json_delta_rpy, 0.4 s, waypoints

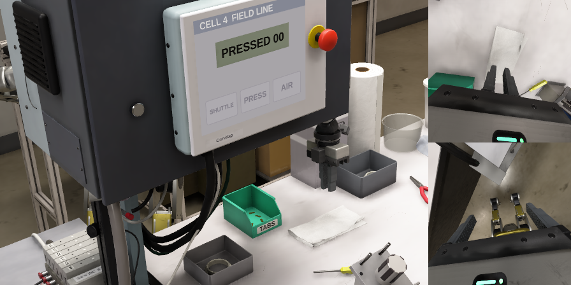R 341 11 217, 0 0 -100, 0 -100 0, 110. L 392 691 108, 13 3 -99, 69 72 11, 16. Camera 2001 717 1033, -88 -18 -44, -17 98 -6

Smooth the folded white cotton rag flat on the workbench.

{"right": {"position": {"x": 0.1, "y": 0.0, "z": 0.0}}, "left": {"position": {"x": -27.4, "y": 29.3, "z": -49.2}, "rotation": {"roll": 7.4, "pitch": 12.7, "yaw": 2.7}}}
